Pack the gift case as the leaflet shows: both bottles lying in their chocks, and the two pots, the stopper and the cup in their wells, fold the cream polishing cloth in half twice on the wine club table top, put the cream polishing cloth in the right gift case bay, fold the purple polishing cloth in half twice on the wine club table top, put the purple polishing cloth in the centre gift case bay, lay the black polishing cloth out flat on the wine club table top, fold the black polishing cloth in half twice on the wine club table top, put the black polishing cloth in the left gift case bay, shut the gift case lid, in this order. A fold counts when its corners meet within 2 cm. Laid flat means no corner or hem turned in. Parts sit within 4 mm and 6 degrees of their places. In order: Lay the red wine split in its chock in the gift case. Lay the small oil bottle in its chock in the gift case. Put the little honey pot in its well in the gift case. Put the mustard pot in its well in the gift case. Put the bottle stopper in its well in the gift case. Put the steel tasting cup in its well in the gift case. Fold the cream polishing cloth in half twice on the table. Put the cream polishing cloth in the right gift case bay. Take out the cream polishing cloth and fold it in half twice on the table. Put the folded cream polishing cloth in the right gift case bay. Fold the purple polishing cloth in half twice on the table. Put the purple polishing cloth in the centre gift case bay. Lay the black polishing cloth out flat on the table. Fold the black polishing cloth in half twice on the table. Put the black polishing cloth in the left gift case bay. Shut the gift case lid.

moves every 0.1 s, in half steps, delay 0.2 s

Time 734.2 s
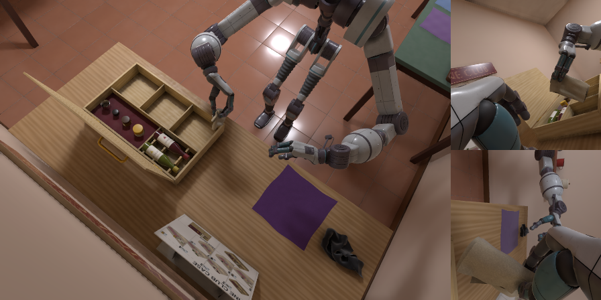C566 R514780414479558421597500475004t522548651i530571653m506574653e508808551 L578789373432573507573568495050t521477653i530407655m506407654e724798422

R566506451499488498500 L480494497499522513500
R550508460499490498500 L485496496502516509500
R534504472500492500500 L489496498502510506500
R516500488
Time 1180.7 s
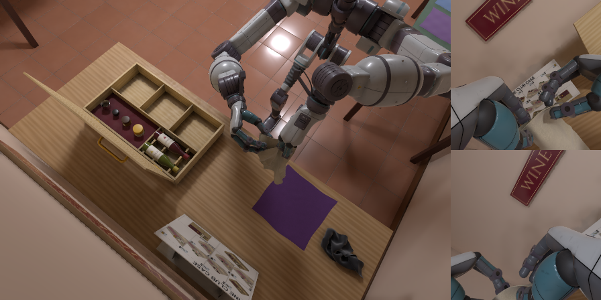C566 R548716353580500440440500420018t521539653i530577655m506578654e522785500 L566712347510599497559497580000t522450652i530431654m506432653e688672395

R490502490t500495500i500505500m500505500 L500500500499502498500
R491500491t500498500i500502500m500501500 L500500500498502497500
R491502491t500495500i500505500m500504500
R490502493t501498500i500501500m500501500 L498500501498500497500
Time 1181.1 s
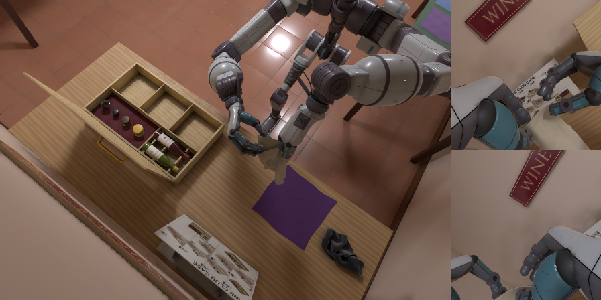C566 R546716351580500440440500420026t521535653i530581655m506582654e522784499 L566712347512599495560497580000t522450652i530431654m506432653e688672395

R493508493t501495500i500504500m500505500 L500500503496500495500
R495510494t500499500i500501500m500502500 L500500503494500495500e493486507
R496516495t500495500i500505500m500505500 L501500502493500493500
R498516497t500498500i500502500m500501500 L498500501490500490500
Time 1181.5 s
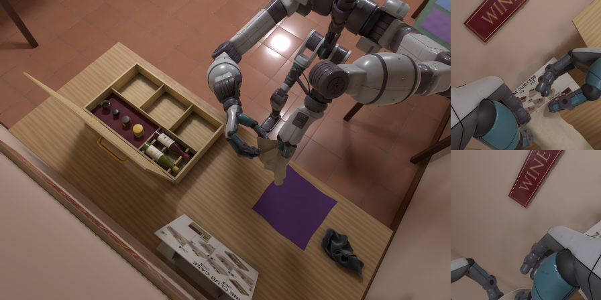C566 R544717350580500440440500420034t522531653i530585655m506585654e522783498 L566712348514599493560497580000t522450652i530431654m506432653e687671395

R499520498t500495500i500505500m500504500 L497502502489500488500
R500516497t500498500i500501500m500501500 L496500501489502488500
R500518497t500495500i500504500m500505500 L496500501489502491500
R503518498t500499500i500501500m500502500 L497500502489500491500
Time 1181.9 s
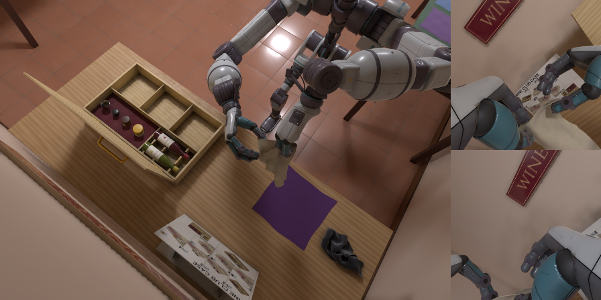C566 R544720349580500440440500420041t521527653i530589655m506589654e523785499 L566712348521597486560498580000t522450652i530431654m506432653e684668397

R506518498t500496500i500505500m500505500 L500500503490500490500
R508516497t500499500i500502500m500501500 L500500503492500489500
R509518496t500497500i500503500m500503500 L498502501492500489500
R511518495i500501500m500501500 L497502502490500490500
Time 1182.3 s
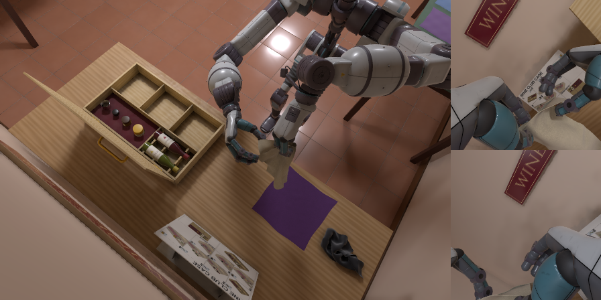C566 R545724348580500440440500420048t521524653i530592655m506593654e524787499 L566711348528594479560500580000t522450652i530431654m506432653e681666398

R511518495 L497502502492500489500e482486513
R511514495t500500501i500499500m500499500 L500500503492500489500e482486513
R508512494 L498500501494500492500e487490509
R505508496t500501500 L498500501496500495500
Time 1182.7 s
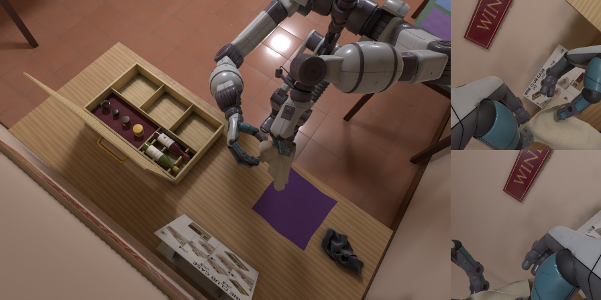C566 R547727347580500440440500420052t521522653i530594655m506594654e525789499 L566712348535590474560500580000t522450652i530431654m506432653e677664400

R503506498 L500500500498500497500
hold
hold
hold
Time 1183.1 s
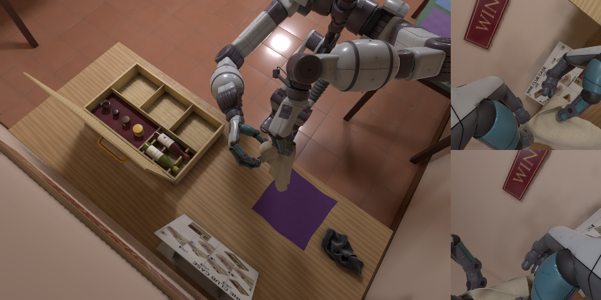C566 R548729347580500440440500420050t521523653i530593655m506593654e526790499 L566712348538588472560500580000t522450652i530431654m506432653e675663402

hold
hold
hold
hold
hold
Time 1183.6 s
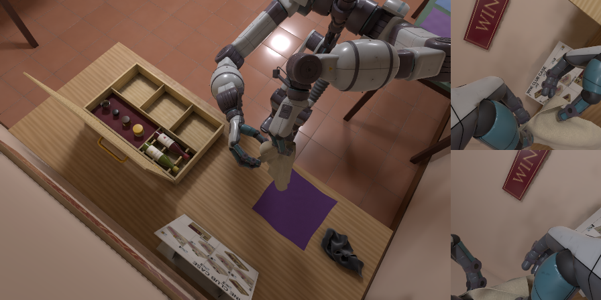C566 R548729347580500440440500420050t521523653i530593655m506593654e526790499 L566712348538588472560500580000t522450652i530431654m506432653e675663402

hold
Ri500499500
R503500500t500503500i500497500m500499500
R504500502t501514498i500490498m500495499
R507500503t500502500i500497500m500497500 L500498500501500502500
R507500503t500503500i500496500m500496500
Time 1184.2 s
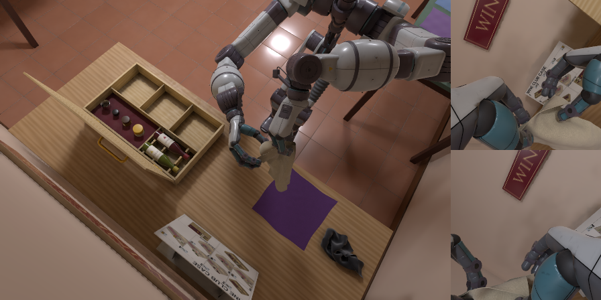C566 R548729347580500440440500420047t521524653i530591655m506593654e526790499 L566712348538588472560500580000t522450652i530431654m506432653e675663402

R507500503501500502500t500500501i500498501m500496501
R505498504i500496500
R504496505t500503500i500495500m500495500
R502496506t500504500i500495500m500495500 L500500500501500502500
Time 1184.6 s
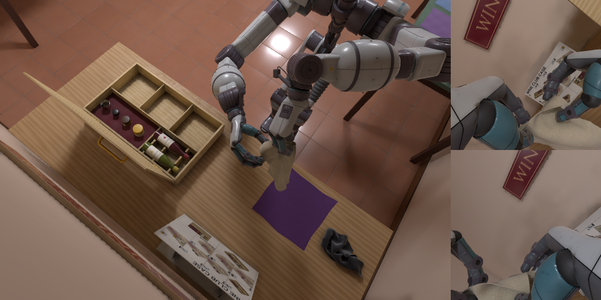C566 R550729347580501440440500420036t521530653i530585655m506587655e526790499 L566712348537588472560500580000t522450652i530431654m506432653e675663401

R500494507m500495500 L500500500504500505500
R499492508t500503500i500496500m500495500 L502500499505500506500
R497490510t500503500i500495500m500495500 L502500499505500506500
R495488511t500504500m500495500 L502498499506500508500
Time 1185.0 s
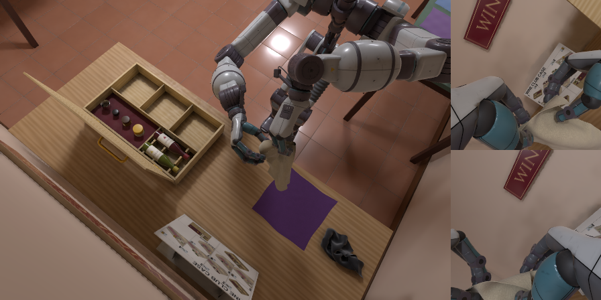C566 R550728349580501440440500420027t522534653i530580655m506582655e526790500 L566712348536590473560500580000t522450652i530431654m506432653e676663401

R494486512i500496500m500495500 L502498499506500508500
R494486512t500504500 L503500498507500510500
R495484511t500504500i500498500m500497500 L503502498508500511500
R494484509501500502500t499504500e486488505 L503500498509500513500
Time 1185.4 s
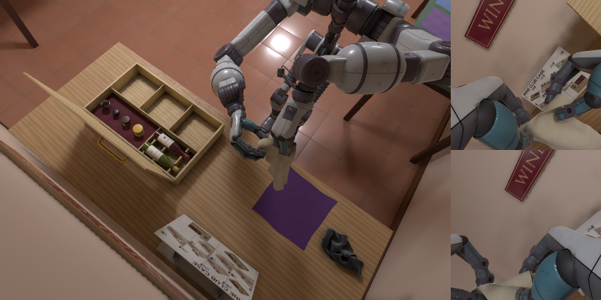C566 R549726351580501440440500420017t522537653i530575655m506576655e525790501 L566711348531592477560500580000t522450652i530431654m506432653e679665400

R494484509t500507498i500494498m500497499e485486506 L503498498511500515500
R494486509501500502500t502519494i500486495m500492497 L503498498511500515500
R494486509501500502500t503526490i499481493m501490496 L502498499511500515500
R494484509502500503500t502519493i499487496 L503498498509500513500
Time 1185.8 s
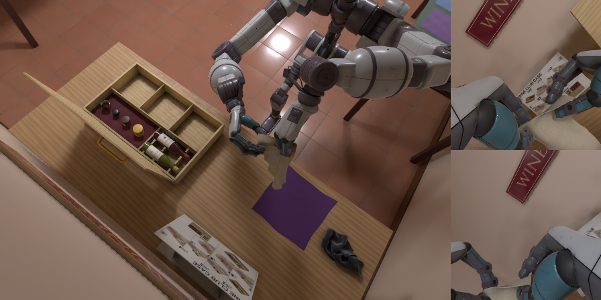C566 R548722353580502440440500420008t522544652i530571654m506572654e522788502 L566712348522596483560500580000t522450652i530431654m506432653e683667398

R493486507t501515495i499490497m500496499 L503500498509500513500
R495488506t501512496i500492497 L502500499508500511500e516506496
R498494504t501507498i500494498m500499500 L499500498506500508500
Rt501503499i500495499m500500501
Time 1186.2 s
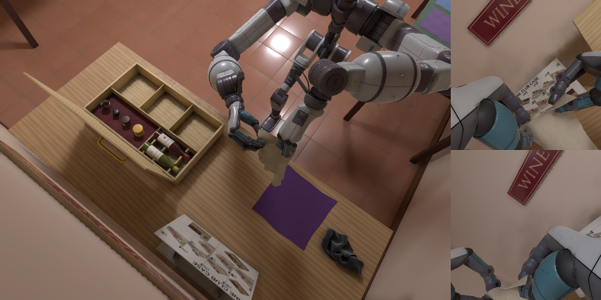C566 R546720355580504440440500420000t522550651i529566653m506565652e520785502 L566711348513599490560501580000t522450652i530431654m506432653e688670396

R498498501t501500500i500497499m500501501
Rt501499501i500498500m500502501 L500500500
Rt501499501i500499500
Rt501498501i500500501m500501501
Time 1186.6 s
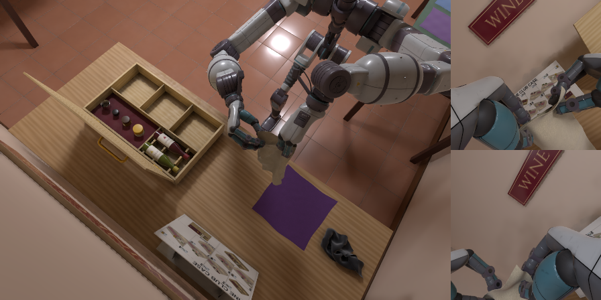C566 R546719355580503440440500420000t521549651i529566654m506566653e520785503 L566711347510599491560501580000t522450652i530431654m506432653e689671395

hold
hold
hold
Rt500499501
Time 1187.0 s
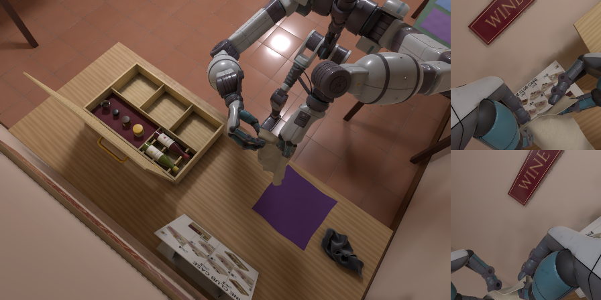C566 R546719355580503440440500420000t521547652i529567655m506567654e520785503 L566711347510599491560501580000t522450652i530431654m506432653e689671395

hold
hold
hold
Rm500499500
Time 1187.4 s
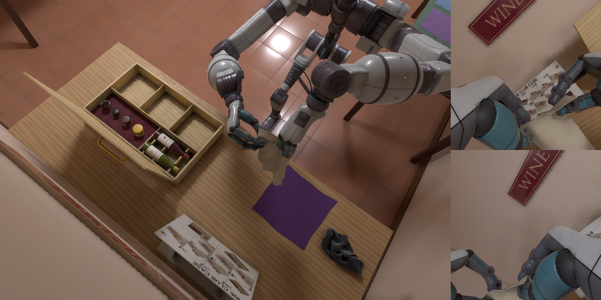C566 R546719355580503440440500420001t521546653i529566655m506567654e520785503 L566711347510599491560501580000t522450652i530431654m506432653e689671395

hold
hold
hold
Ri500499500
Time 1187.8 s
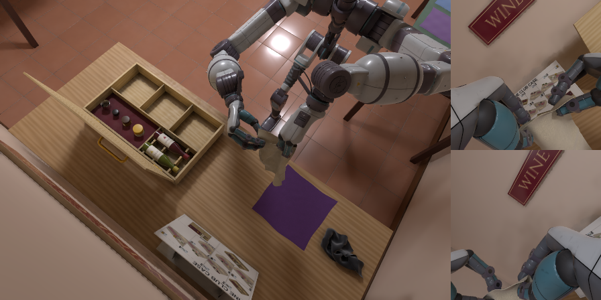C566 R546719355580503440440500420000t521546653i529566655m506566654e520785503 L566711347510599491560501580000t522450652i530431654m506432653e689671395

hold
hold
hold
Rt500501500
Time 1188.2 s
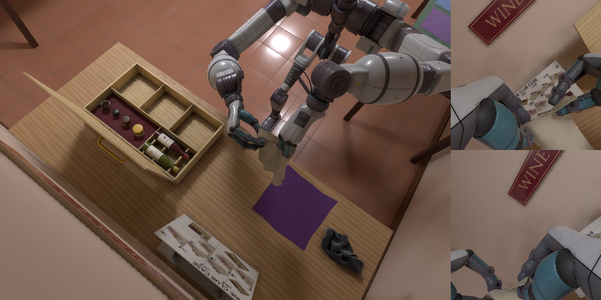C566 R546719355580503440440500420000t521546653i529566655m506566654e520785503 L566711347510599491560501580000t522450652i530431654m506432653e689671395

hold
hold
hold
hold
